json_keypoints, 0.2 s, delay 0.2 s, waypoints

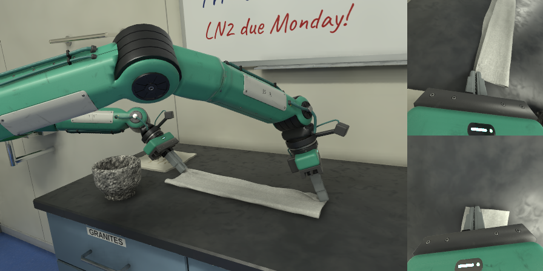R 634 -773 870, 9 -32 -94, -96 -27 0, 1. L 665 -347 870, 5 -70 -71, -100 -9 1, 2. Camera -113 -935 1228, 81 52 -26, 52 -85 -8
{"right": {"points": [623.4, -734.6, 982.7, 644.2, -770.6, 869.6, 623.8, -776.3, 869.7]}, "left": {"points": [658.4, -262.8, 954.9, 654.1, -348.3, 870.1, 675.8, -346.4, 869.9]}}

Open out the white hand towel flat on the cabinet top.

{"right": {"points": [623.1, -735.3, 982.5, 651.8, -769.2, 869.4, 615.7, -779.3, 869.5]}, "left": {"points": [658.3, -263.1, 954.9, 645.4, -349.3, 870.2, 684.3, -345.8, 869.7]}}
